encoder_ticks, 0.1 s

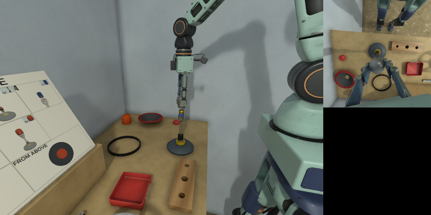R joints 13 12 -11 118 3 51 -44, 399 -153 249, 0 0 -100, -32 95 0, 46. Torso joints 454. Base. Camera 315 494 455, 25 -90 -35, -97 -26 -1
2195,2183,1925,3386,2082,2625,1550,46,454,0,0,2048

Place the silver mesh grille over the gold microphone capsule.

2193,2185,1926,3388,2082,2620,1552,38,454,0,0,2048
